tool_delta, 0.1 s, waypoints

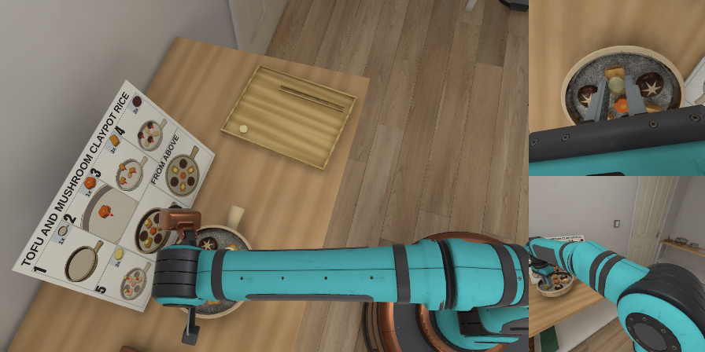R -176 813 97, -1 100 1, -98 0 -19, 23. Camera 898, -7 91 40, 100 8 0

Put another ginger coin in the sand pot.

R500500502500500500498
